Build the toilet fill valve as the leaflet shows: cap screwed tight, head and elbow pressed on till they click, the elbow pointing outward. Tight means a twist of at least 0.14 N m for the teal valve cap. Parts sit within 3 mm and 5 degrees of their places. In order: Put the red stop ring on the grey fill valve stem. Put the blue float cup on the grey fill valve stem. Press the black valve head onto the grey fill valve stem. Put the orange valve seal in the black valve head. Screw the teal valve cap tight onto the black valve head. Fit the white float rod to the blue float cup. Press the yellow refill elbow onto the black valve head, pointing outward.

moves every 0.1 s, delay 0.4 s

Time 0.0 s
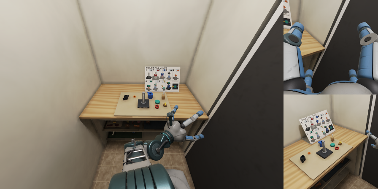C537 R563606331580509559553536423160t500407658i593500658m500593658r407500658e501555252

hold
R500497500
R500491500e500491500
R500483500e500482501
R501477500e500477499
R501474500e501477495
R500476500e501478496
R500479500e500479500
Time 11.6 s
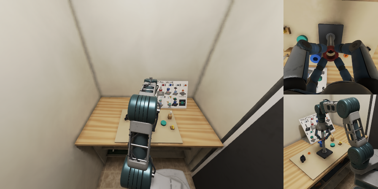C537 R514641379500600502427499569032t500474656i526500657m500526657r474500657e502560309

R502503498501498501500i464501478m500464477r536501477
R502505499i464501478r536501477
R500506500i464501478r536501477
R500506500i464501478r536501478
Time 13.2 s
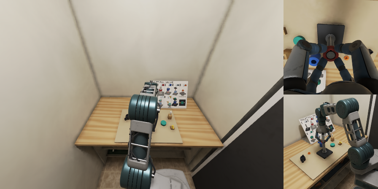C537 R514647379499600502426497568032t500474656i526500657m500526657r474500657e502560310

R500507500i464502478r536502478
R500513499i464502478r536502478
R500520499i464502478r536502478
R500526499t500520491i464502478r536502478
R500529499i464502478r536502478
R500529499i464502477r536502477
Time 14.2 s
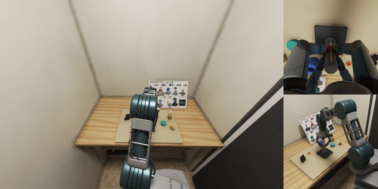C537 R514660379499600502427497568032t500474656i526500657m500526657r474500657e503563313

R501507499i464502478r536502477
R500503499i464502478r536502477
Ri464502477r536502477
Ri464502477r536502477
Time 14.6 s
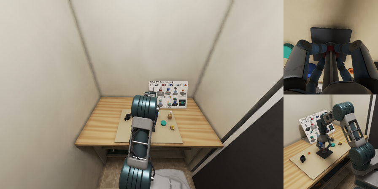C537 R514670379499600502426497568032t500474656i526500657m500526657r474500657e503567317

Rt500515493i472502484m500472484r529502484
Rt500505498i490501496m500490496r510501496
Rt500499500i501500500m500501500r499500500
Rt500497500i503500500m500503500r497500500
Rt500495500i505500500m500505500r495500500
Rt500488501i512500500m500511500r489500500
Rt500491501i510500500m500511500r488500499
Rm500507500r493500500
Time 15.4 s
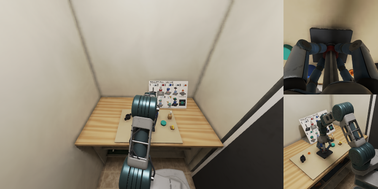C537 R514671379499600502426498568036t500473656i527500657m500528657r472500658e504567318

Rr498500500
hold
hold
hold
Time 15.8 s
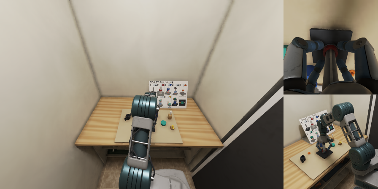C537 R514672378498600502426498568054t500463657i536500657m500536658r463500658e504567318

R501487500
R501472500500499500500
R500458500500496500500
R500450500500492500500t500493500i506500500m500506500r494500500
R505447503500486500500t500488500i511500500m500511500r489500500
R512453506502481501500t500490500
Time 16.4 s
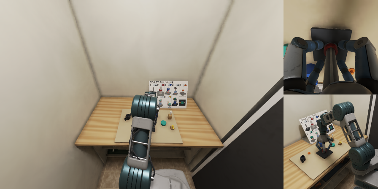C537 R514668378499600502426498568058t500462657i538500657m500539657r461500658e503567317

R522477510508481504500
R530501513514484508500
R531514513517486510500
R529517513519487510500
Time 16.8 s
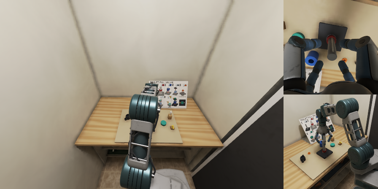C537 R516647379498600503417497555072t500454657i545500657m500545658r455500658e503561310

R527518513521488509500e529509503
R526519514521489509500
R524521514521491508500
R522522516519493507500
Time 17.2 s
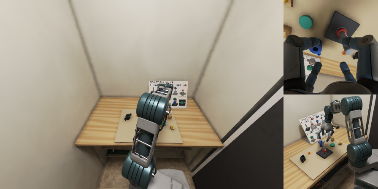C537 R527647385485597521407479532080t500451657i549500657m500550658r450500658e510559309

R517519515514495505500
R513516513508498503500
R507510507504500502500
R502504502
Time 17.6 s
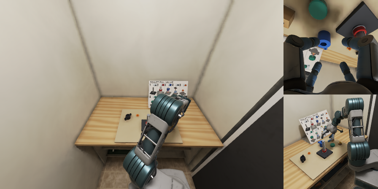C537 R537655392470584545408462508080t500451657i549500657m500550658r450500658e523564312

hold
R500500500
R500500502500500499500
R496501507496499497500
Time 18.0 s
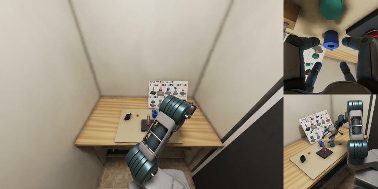C537 R542660396464578552409458501080t500451657i549500657m500550658r450500658e533569317

R491502512492499494500
R488503516487498490500
R487503518484498487500
R487505519482498485500
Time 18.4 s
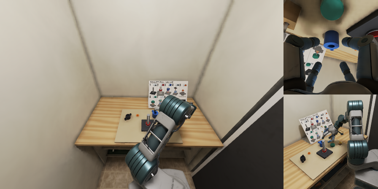C537 R541660397465578552409459501080t500451657i549500657m500550658r450500658e533569317

R488508518481498485500
R490513514480498485500
R493517510481498486500
R495521506486499490500
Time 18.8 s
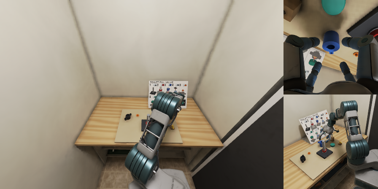C537 R537662403477591534404474505080t500451657i549500657m500550658r450500658e527570324

R498523503490500493500
R500520500
R500515500499500498500
R500508499
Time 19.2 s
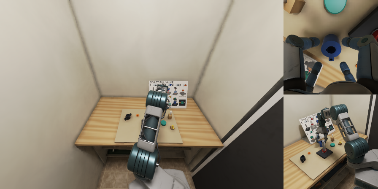C537 R534668408495600507400495506080t500451657i549500657m500550658r450500658e519576337

hold
hold
hold
Rt500505500i495500500m500495500r505500500
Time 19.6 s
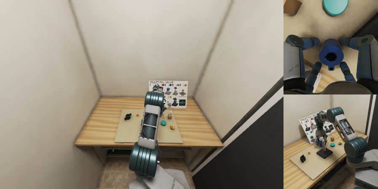C537 R533675408500600500400500507080t500451657i549500657m500550658r450500658e517581344

hold
Rm500495500r505500500
Rt500505500i495500500m500495500r505500500
Rt500505500i495500500m500495500r505500500
Rt500505500i495500500m500495500r505500500
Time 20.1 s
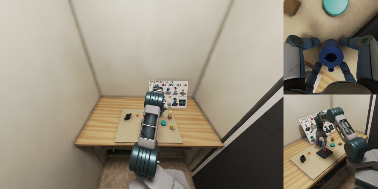C537 R533676408500600500400500507076t500453657i548500657m500548658r452500658e517581344

Rt500505500i495500500m500495500r505500500
Rt500505500i495500500m500495500r505500500
Rt500505500i495500500m500495500r505500500
Rt500499500i501500500m500495500r505500500
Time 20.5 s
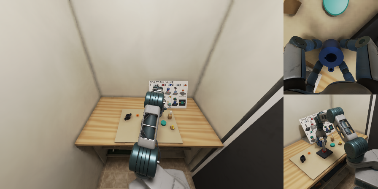C537 R533676408500600501400500507064t500459657i542500657m500542658r458500658e517581344

R500499501t500498500i501500500m500499500r505500500
R500493501t500501499i498500499m500498499r502500499e498501497
R500484500t500512497i483500495m500484495r515500495
R499472498500503500500t500521492i469500487m500471487r528500487
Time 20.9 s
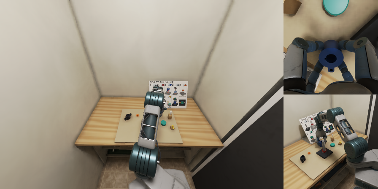C537 R533676408500600501400500507055t500464657i538500658m500538658r463500658e517581344

R499462498500508500500t500526489i461500481m500462480r537500480
R497460495500523500500
R495462492500538500500
R493466490499547500500t500523490
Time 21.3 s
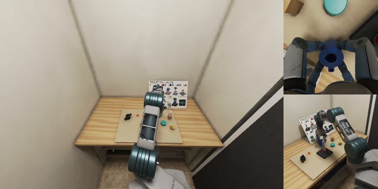C537 R533671408500600501400500507052t500465657i537500657m500536657r466500657e516581343

R492470489500549500500
R491472488500550500500e491492485
R491472486500550501500e492493483
R490474484500550501500e492492483
